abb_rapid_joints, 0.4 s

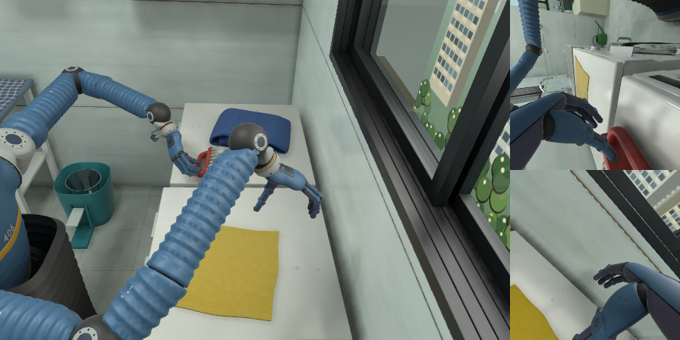R joints 109 25 -71 81 -115 92 -128, 883 -66 278, 0 0 -100, 100 0 0, 116, tips 15 -27 139, 23 111 142, 6 111 142, -11 111 137. L joints 68 89 -56 130 101 -38 -73, 618 384 52, 71 -1 -71, 4 100 3, 49, tips 15 -8 144, 23 -72 142, 6 -72 142, -10 -73 137. Torso joints 225. Camera 749 -801 996, 6 78 -63, 100 -4 4
T_ROB_R: MoveAbsJ [108.9,25.3,-71.3,81.3,-115.3,91.9,-128.5], vmax, fine, tool0;
T_ROB_R: g_MoveTo 116.2;
T_ROB_R: Set_thumb [15.0,-27.0,138.7];
T_ROB_R: Set_index [23.1,110.7,142.2];
T_ROB_R: Set_middle [6.1,110.9,142.1];
T_ROB_R: Set_ring [-10.6,111.5,137.5];
T_ROB_L: MoveAbsJ [68.0,88.5,-56.5,129.5,100.7,-38.3,-72.8], vmax, fine, tool0;
T_ROB_L: g_MoveTo 49.0;
T_ROB_L: Set_thumb [14.9,-7.7,143.9];
T_ROB_L: Set_index [23.0,-71.7,142.1];
T_ROB_L: Set_middle [5.5,-71.6,141.9];
T_ROB_L: Set_ring [-10.2,-73.0,137.2];
Set_torso [224.8];

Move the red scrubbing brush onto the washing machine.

T_ROB_L: MoveAbsJ [68.1,87.9,-56.3,129.6,100.3,-39.0,-71.8], vmax, fine, tool0;
T_ROB_L: g_MoveTo 46.5;
T_ROB_L: Set_thumb [14.8,-10.8,144.1];
T_ROB_L: Set_index [23.1,-71.4,142.1];
T_ROB_L: Set_middle [6.5,-71.6,141.9];
T_ROB_L: Set_ring [-10.2,-72.9,137.2];
